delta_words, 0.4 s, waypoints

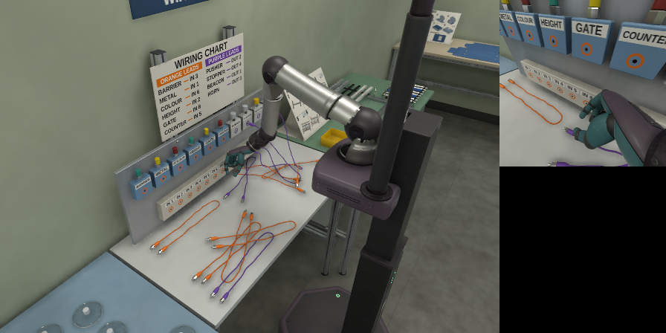R -83 942 1287, -23 85 -48, -92 -3 40, 10, tips 15 29 124, 15 64 125, 6 43 74, -10 40 66, -22 39 60. Base. Camera 1055, 0 58 82, 100 0 0

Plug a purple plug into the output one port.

R left 12 down 58 near 7 tipnear 3 cw 6 tipleft 1 close 1t500500500i500500500m500500500r500500500l500500500 B500500500
